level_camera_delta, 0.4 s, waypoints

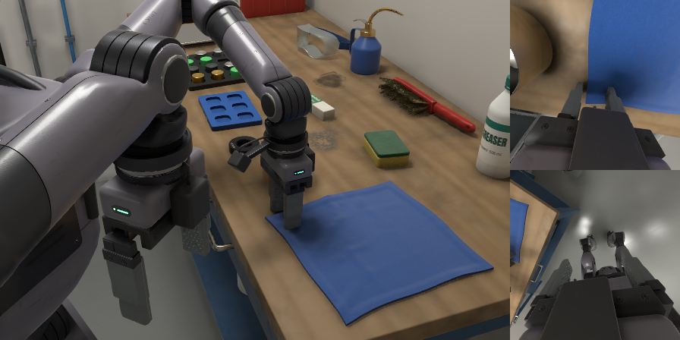R -92 377 412, 0 100 0, -45 0 -90, 94. L 42 569 769, 0 100 -1, 39 -1 -92, 44. Camera 1464, -1 53 85, 100 2 0

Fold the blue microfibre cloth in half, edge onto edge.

R501500500 L502502496500500501467
